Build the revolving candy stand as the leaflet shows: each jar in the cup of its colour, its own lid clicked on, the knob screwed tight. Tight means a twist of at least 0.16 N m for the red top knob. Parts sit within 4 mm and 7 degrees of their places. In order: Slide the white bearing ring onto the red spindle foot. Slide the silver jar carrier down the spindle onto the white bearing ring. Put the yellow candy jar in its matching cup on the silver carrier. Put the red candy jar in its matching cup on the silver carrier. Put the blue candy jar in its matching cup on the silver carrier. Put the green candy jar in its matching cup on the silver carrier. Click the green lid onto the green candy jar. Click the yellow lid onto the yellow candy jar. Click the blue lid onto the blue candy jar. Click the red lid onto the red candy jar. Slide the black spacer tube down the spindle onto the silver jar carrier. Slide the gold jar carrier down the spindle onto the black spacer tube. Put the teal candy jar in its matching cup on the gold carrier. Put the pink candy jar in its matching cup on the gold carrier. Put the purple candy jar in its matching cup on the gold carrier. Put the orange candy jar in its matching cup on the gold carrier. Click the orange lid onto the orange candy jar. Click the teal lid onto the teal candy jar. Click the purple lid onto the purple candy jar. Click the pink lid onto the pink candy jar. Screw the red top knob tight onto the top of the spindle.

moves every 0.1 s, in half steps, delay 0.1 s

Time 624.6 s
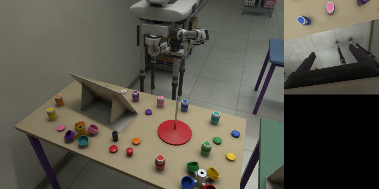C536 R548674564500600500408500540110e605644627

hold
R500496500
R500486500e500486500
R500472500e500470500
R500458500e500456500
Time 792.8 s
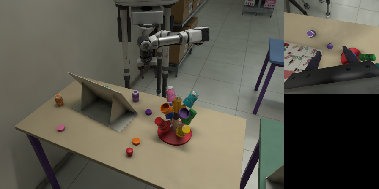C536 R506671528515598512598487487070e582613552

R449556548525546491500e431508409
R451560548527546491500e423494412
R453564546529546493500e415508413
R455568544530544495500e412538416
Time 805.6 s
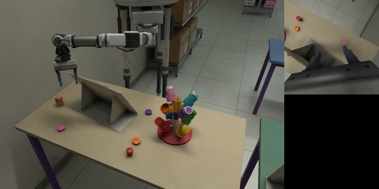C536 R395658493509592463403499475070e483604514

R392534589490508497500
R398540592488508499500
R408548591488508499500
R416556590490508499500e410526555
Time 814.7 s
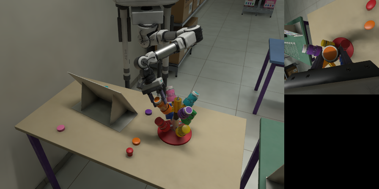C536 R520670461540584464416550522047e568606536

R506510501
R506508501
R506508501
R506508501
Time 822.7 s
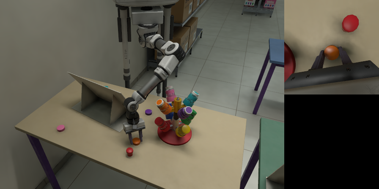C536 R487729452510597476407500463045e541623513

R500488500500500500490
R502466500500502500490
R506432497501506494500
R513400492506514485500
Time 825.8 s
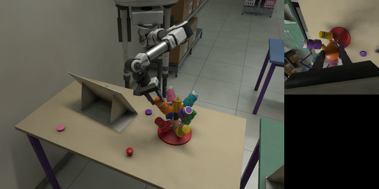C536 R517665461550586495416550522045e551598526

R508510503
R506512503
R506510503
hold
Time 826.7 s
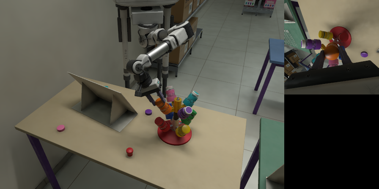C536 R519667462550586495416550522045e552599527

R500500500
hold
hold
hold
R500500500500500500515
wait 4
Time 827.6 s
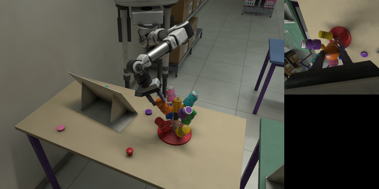C536 R519667462550586495416550522055e552599527

hold
R498498498
R489486495
R479474496
R468468504500498502500
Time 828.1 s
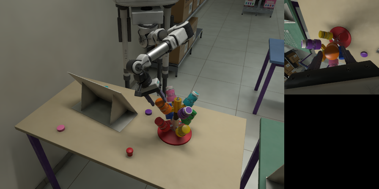C536 R518666461550586495416550522060e551598527

R458472519498496504508
R437480546497494506500
R420488572497492508500
R412500591497490510500e498500498
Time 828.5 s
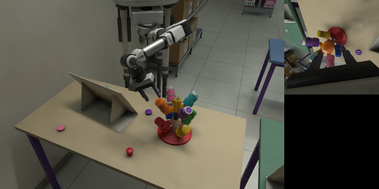C536 R507660467548588495414548519064e548595527

R413510599495488511500e503520492
R413518603495488513500e501522488
R417524604497486512500
R421536604497486512500
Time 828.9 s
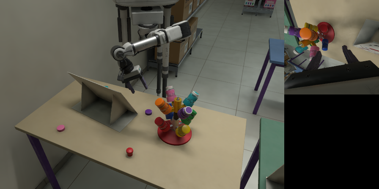C536 R492662485542591495410542512068e548597526

R429552603498486514500
R437564600498486514500
R445570599498486514500
R445572599498486514500e480546470
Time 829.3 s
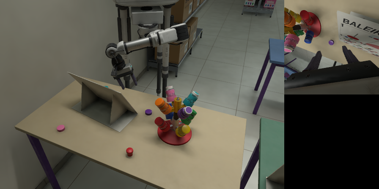C536 R476673508533594496406533500068e544601521

R443570597498484514500e477564462
R439568596498484516500e461566460
R437564596498484514500
R435560596500486514500
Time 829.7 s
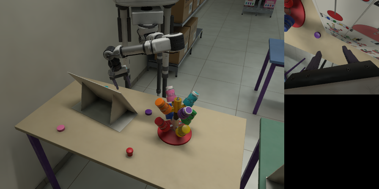C536 R465687528524597497403524490068e536612514

R433556596500486514500
R431556597500486514500
R429556599500486514500e392524474
R429556599500486514500
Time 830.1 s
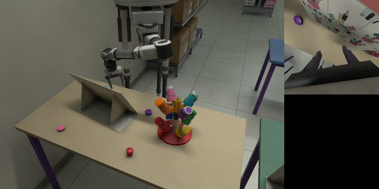C536 R453697545517599498403516481068e523618509

R429554597500486514500
R427554597501486512500
R425554595501486512500
R426552593501488512500
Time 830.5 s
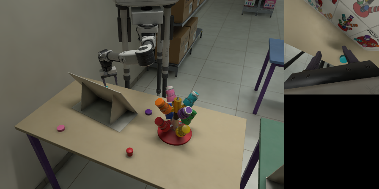C536 R439708565508600499404508471068e498625506

R437544584501490510500
R455534560501492508500
R472522535501494506500
R486514520
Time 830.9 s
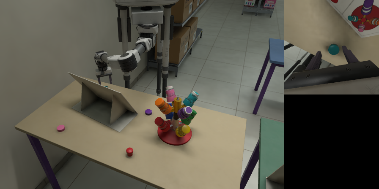C536 R426718582502600500407502464068e475635511

R493508513
R495504505
R498502500
hold
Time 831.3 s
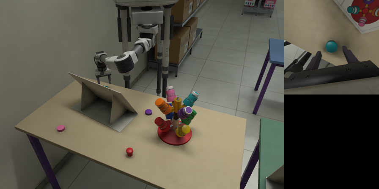C536 R424720585501600500407501463068e472637512

hold
hold
R502520500
R502540502
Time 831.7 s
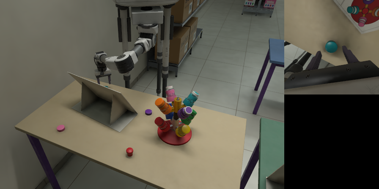C536 R424720585500600500407501463068e472637512

R502546502
R502536500
R502526500
R500516500
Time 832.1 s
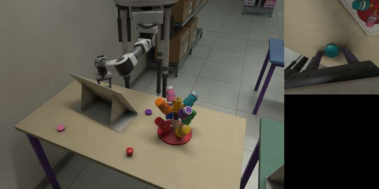C536 R425729585501600501407501463068e471642513

R500508500
hold
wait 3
R500500500500500500460
R500500500500500500460
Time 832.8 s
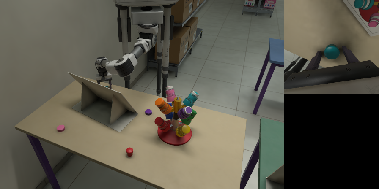C536 R425730585500600500407500463068e471643513

R500500500500500500460
R500500500500500500460
R500500500500500500460
R500500500500500500490
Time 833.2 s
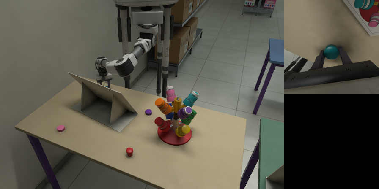C536 R425730585500600500407500463045e471643513

R500490500500500500490
R500472498500500500490
R506460485
R520462465
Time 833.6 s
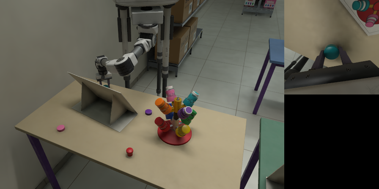C536 R425725584500600500407500463045e473640512

R535464438
R550464414
R561462398
R568460391
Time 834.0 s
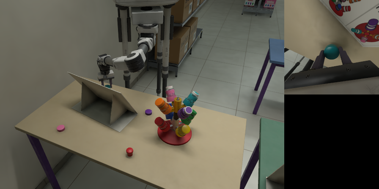C536 R433719571500600500407500463045e486633507

R570456391498498502500e661444503
R570454391497494506500
R570454395495490511500
R573452399495490511500
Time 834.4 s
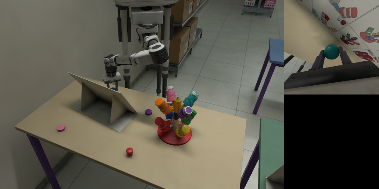C536 R448709546495600499408495460045e527619509

R578450406495490511500
R582448412495490511500
R589446419495488513500
R592442427497488512500
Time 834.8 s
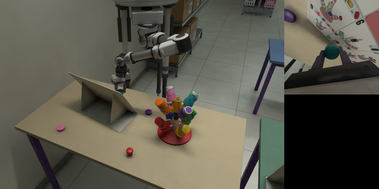C536 R465698528487599496412487454045e558611526

R597438436498488514500
R600436444498488514500e608500630
R603434454496488515500e594510636
R605430464498488514500
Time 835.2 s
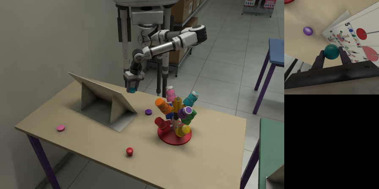C536 R485685516478597492418477447045e581610552

R609428471498488514500
R612428477500488514500
R615432481500488514500
R613434483500488514500
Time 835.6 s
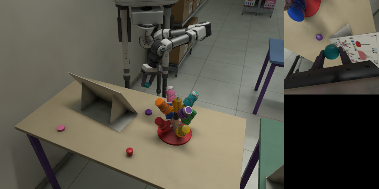C536 R507670511468594489426468441045e592615579

R615440483500488514500
R615444481500488516500
R618452476500488516500
R619458470500490514500
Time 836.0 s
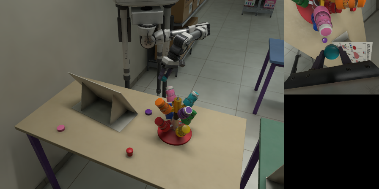C536 R531658506459590485435460435045e595622595

R620466462502490514500
R619476452502490514500e501510492
R616488442501490512500
R615498434501490510500
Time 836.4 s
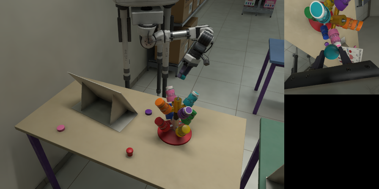C536 R555652497451586483444454431045e595625594

R599514430501492510500
R573534431501494510500
R540544445501496506500
R510544465500496502500
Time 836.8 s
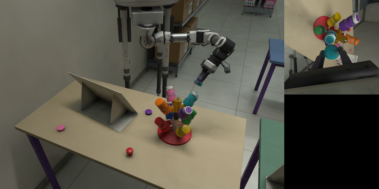C536 R570656485446582481450451429045e595629585

R494534483
R489522491
R493512495
hold
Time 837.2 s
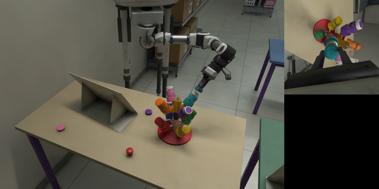C536 R570662482446582480451451428045e595632582

hold
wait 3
R500504498
R498508498
R496510496
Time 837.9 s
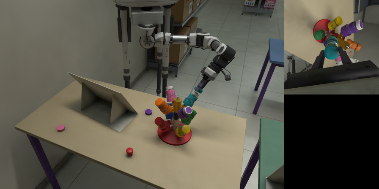C536 R570663482446582480451451428045e595633582

R494510497
R494510497
R494510497
R494508497
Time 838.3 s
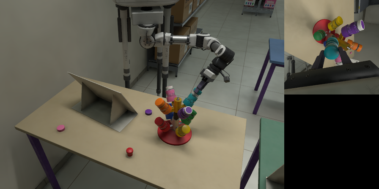C536 R569665481446582481451451428045e595634581

R494510497
R494510497
R494510497
R494510497
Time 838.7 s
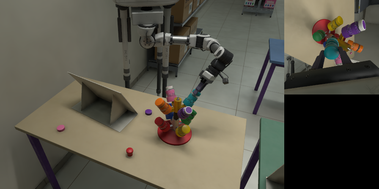C536 R567667480446582480451451428045e595635581

R494510497
hold
hold
R498506498
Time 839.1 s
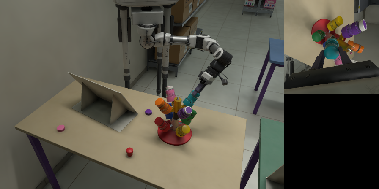C536 R566668480446582480451450428045e595636581

hold
R500500500500500500500
hold
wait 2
R500500500
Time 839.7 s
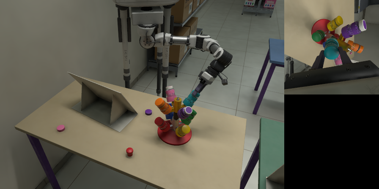C536 R566668480446582480451450428045e595636581

hold
hold
hold
hold
R500500500500500500515
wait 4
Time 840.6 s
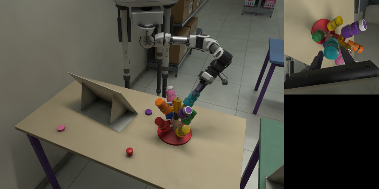C536 R566668480446582480451450428060e595636581

hold
R506492501
R517478506
R519460510502500496500
R514444513505498491500
